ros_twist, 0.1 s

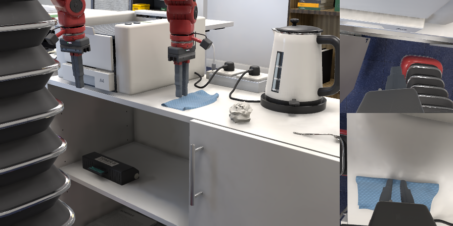R 533 71 823, 0 0 -100, 100 7 0, 16. L 336 301 848, 9 2 -100, 21 -98 0, 0. Camera -491 -834 1180, 70 65 -29, 68 -73 0

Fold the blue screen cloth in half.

right_twist: {linear: {x: 0.003, y: -0.066, z: 0.000}, angular: {x: -0.02, y: -0.01, z: 0.02}}
right_gripper: {position: 0.047}
left_twist: {linear: {x: 0.000, y: 0.000, z: 0.000}, angular: {x: 0.00, y: 0.00, z: 0.00}}
left_gripper: {position: 0.000}
